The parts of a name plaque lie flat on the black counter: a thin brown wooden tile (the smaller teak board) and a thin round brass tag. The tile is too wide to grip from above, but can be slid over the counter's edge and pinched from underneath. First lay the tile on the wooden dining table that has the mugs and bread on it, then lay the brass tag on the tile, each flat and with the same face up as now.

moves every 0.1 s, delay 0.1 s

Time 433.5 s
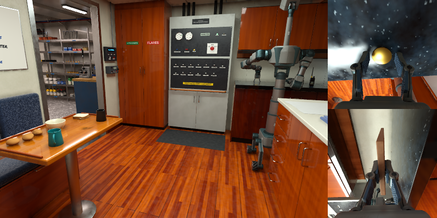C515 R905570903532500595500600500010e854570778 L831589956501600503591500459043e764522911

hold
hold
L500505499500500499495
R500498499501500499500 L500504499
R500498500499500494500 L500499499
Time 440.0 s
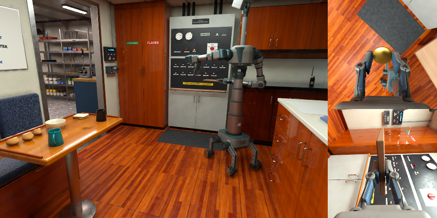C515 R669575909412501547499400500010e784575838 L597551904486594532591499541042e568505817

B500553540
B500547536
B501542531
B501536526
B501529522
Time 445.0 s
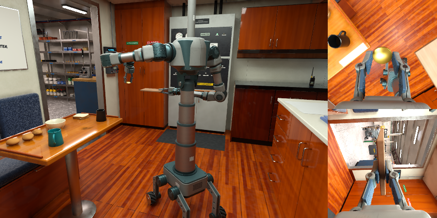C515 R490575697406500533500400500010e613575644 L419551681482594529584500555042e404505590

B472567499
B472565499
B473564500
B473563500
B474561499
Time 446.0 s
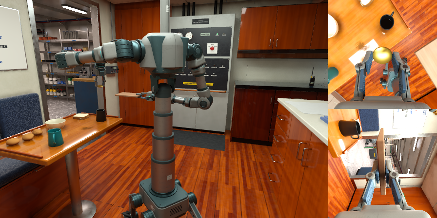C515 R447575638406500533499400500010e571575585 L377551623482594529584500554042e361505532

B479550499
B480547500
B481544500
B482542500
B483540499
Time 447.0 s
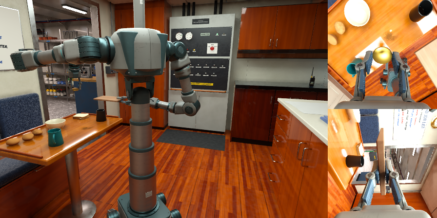C515 R420575600406500534499400500010e544575547 L349551585482594529584500554042e333505495

B490523500
B492520499
B493516499
B494513500
B496510500
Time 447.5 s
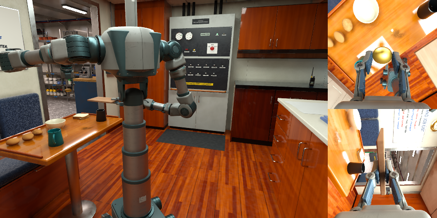C515 R413575592406501534499400500010e537575538 L343551577482594529584500554042e327505486

B498507500
hold
hold
hold
hold
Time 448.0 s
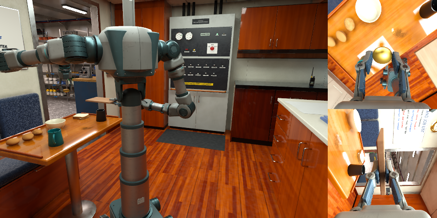C515 R412575590406500534500400500010e536575536 L342551576482594529584500554042e326505485

hold
hold
hold
R494511495 L501510499
R487524490 L502521499499501500500
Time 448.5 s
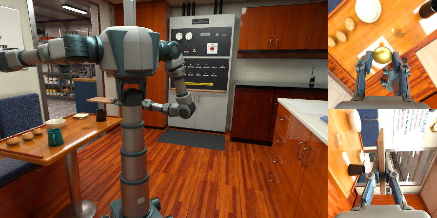C515 R411577590406500534500400500010e535575537 L342553575482594529584500554042e326506484

R482534487500499501500 L502529499
R480539486500498500500 L503531499499501499500
R479542485 L503534498499501499500
R479541485500498500500 L502535498499502499500
R478541484 L503537497
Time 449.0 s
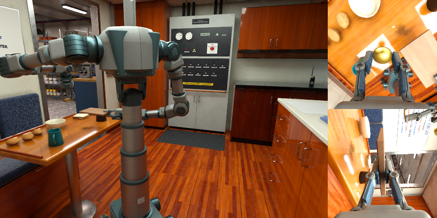C515 R400598582405499532501400499010e527575551 L342571575484595527586500552042e327513484

R478541484 L503537498499501500500
R479541484499499499500 L503536498499501500500
R480539485500498499500 L502535498499502499500
R483532488 L502532498
R487523491 L503529499499501500500
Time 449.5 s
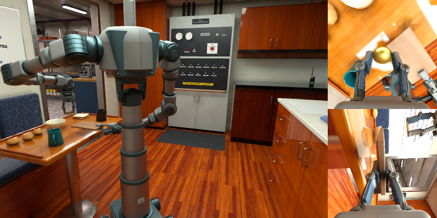C515 R388620575405499530501400499010e506576553 L343592575486596525587500549042e330522486

R494512495 L503525499499501500500
L502519499
R502498499 L502510499
L502501499500500500500
hold
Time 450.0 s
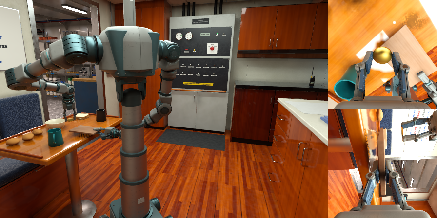C515 R386624573405500530500400500010e502576552 L343601574487596524587500549042e332526487

R501498500
hold
hold
R500508500
R500517500
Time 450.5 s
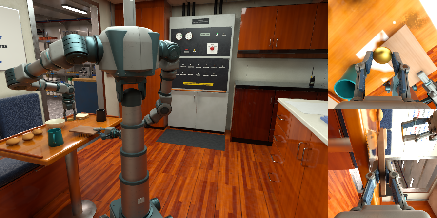C515 R386625573405500530500400500010e501575552 L343601574487596524587500549042e332526487

R500516500
R500510500499500499520
R501505499
R502501500500500500500
hold
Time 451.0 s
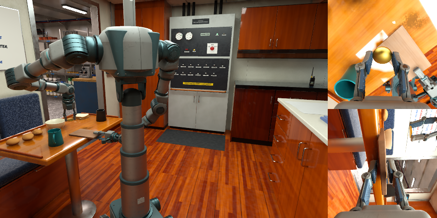C515 R386631573405500530500400500031e495575552 L343601574487596524587500549042e332526487

R503498499
R512498496
R523498493
R527497492
R523496493500500499500
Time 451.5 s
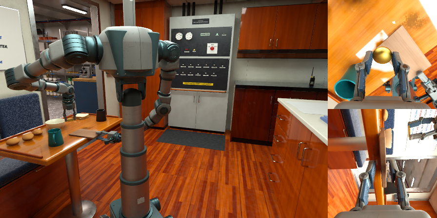C515 R393631571405501530499400500031e504576551 L343601574487596524587500549042e332526487

R513493496498500494500
R504490498496500488500
R499486499495500485500
R498485500495500485500
R495487501496499488500
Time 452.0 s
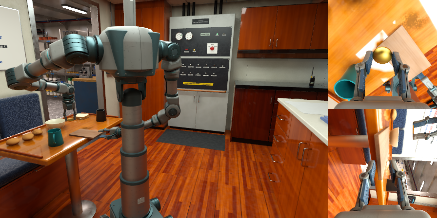C515 R395626570407523529478403507031e517578541 L343601574487596524587500549042e332526487

R491492503498499492500
R483496506499500496500
R477499508 L501499500
R474500510
R473500509
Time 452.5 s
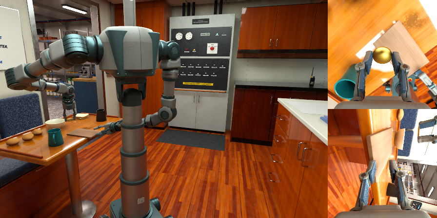C515 R385625574409531528471405509030e505579532 L343601574487596524587500549042e332526487

R473499508
R474500508 L501499500
R476500508 L502502503499500499500
R482498506 L504506507497500499500
R502493500 L505508510496500498500
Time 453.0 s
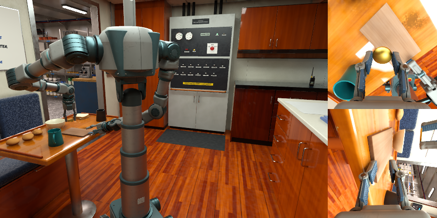C515 R372625578409531528471405509030e492577540 L343603576488597522587500549042e333527490

R525488494500500500529 L504508510496500498500
R542482496 L505508509496500498500
R550477502 L506509510496500498500
R551476507 L505509510496500499500
R548477509 L503508509497500499500
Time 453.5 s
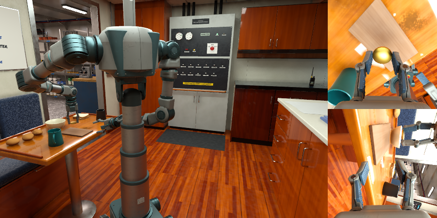C515 R392616578409531528470405510060e509579524 L345609581492599514587500549042e337530499

R540480508 L503506508497500499500
R530484505 L503505506498500499500
R517490502 L502502503499500499500
hold
hold
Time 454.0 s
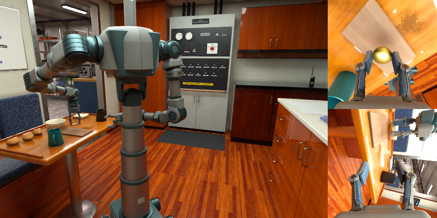C515 R405610581409531528471405510060e521578522 L346612584494599511587500549042e340531504

hold
hold
hold
L500511502497500499500
L498524504495500497500
L499526504495500497500
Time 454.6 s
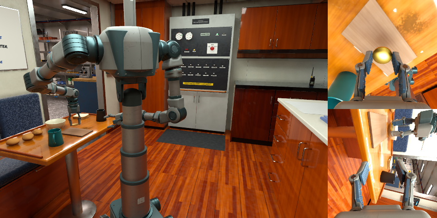C515 R405610580409531528471405509060e521578522 L346616585496600508587500549042e343534507

L499520503497500499500
L500514501498500500500
L501509500500500500518
hold
L501500499
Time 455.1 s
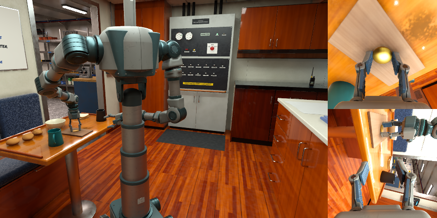C515 R405610580409531528471405509060e521578522 L345626586499600503587499549047e349537512

hold
L501497499
L501486500e494491501
L502473499500500501520e488486496
L504463494502500502500e481484485
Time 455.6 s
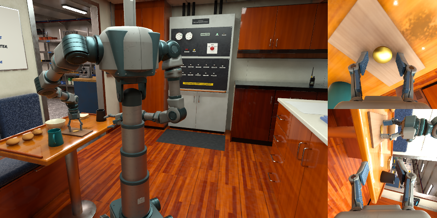C515 R405610581409531528471405509060e521578522 L345622586498600504587500549060e345534510

L507459488505500503500
L509458483509500504500
L512461479511500506500
L513462478511500506500
L513465479511500505500
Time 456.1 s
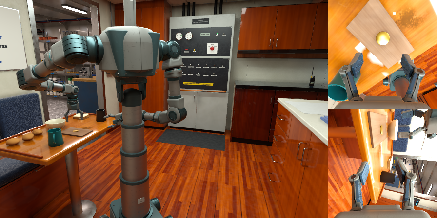C515 R405610580409531528471405509060e521578522 L349602578490598518587500549080e333525492

L511471483509500505500
L508479488506500504500
L505488494
hold
L502498500500500500500
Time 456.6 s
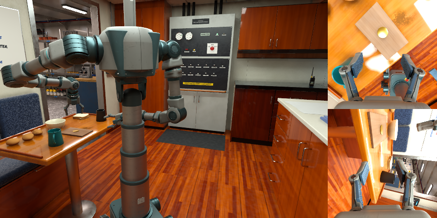C515 R405610580409531528471405509060e521578522 L353591571483594530587500549080e330522484

hold
L501498499
hold
hold
hold
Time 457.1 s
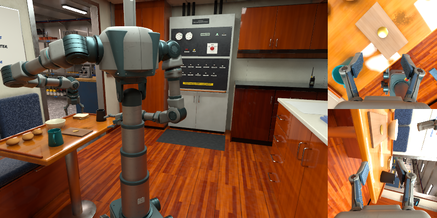C515 R405610580409531528471405509060e521578522 L353591571483594530587500549080e330522484

hold
hold
hold
hold
hold
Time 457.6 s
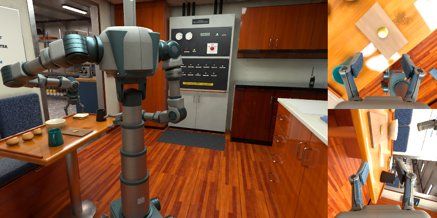C515 R405610580409531528471405509060e521578522 L353591571483594530587500549080e330522484

hold
hold
hold
hold
hold
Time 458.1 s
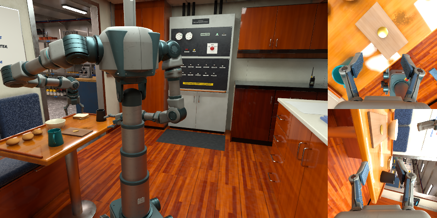C515 R405610580409531528471405509060e521578522 L353591571483594530587500549080e330522484

done
